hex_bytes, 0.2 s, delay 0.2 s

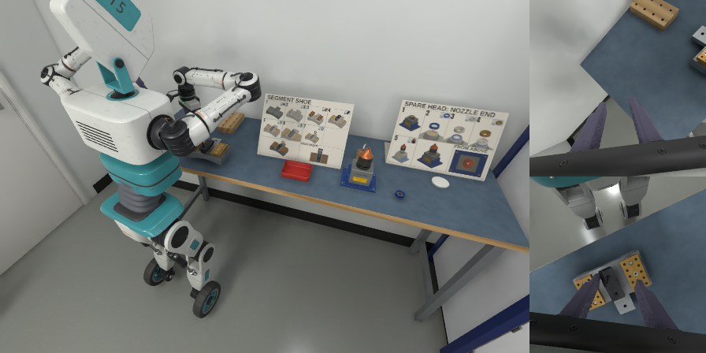R -328 628 1020, 0 100 0, -62 0 78, 66. L -613 494 1237, 20 91 37, 55 21 -81, 44. Base. Camera 779, 0 67 75, 100 0 0

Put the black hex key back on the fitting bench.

7686FA88080676A7C57C5800800800800800800A8A800800800
